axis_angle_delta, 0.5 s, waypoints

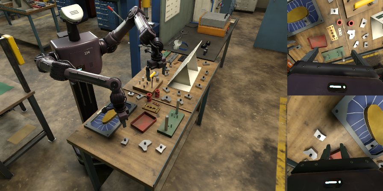R 583 27 959, 1 7 -100, -98 21 1, 31. L 515 324 1150, 0 0 -100, 0 100 0, 110. Base. Camera 1314 -317 1826, -64 43 -63, 57 82 -2

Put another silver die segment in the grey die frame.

right position: 6.5 -3.4 -4.4; rotation: 0.98 -0.20 0.02 1.6; gripper: 3.2
left position: 0.0 0.0 0.0; rotation: -0.03 1.00 0.03 0.1
base: 0.0 0.0 0.0
